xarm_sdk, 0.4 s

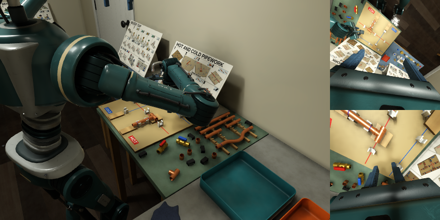R 432 -237 104, 7 3 -100, 92 39 7, 37. L 417 1 511, 0 0 -100, 0 100 0, 110. Base. Camera -301 -658 683, 70 43 -58, 53 -85 1
right.set_servo_cartesian([431.6, -237.3, 103.8, 175.7, 0.1, 112.7])
right.set_gripper_position(282)
left.set_servo_cartesian([416.5, 1.3, 510.7, -180.0, 0.0, -180.0])
left.set_gripper_position(850)
base.move(0.0, 0.0, 0.0)

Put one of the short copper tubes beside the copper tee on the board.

right.set_servo_cartesian([441.6, -267.4, 112.6, 176.4, -3.7, 96.1])
right.set_gripper_position(259)
left.set_servo_cartesian([416.5, 1.3, 510.8, -180.0, 0.0, -180.0])
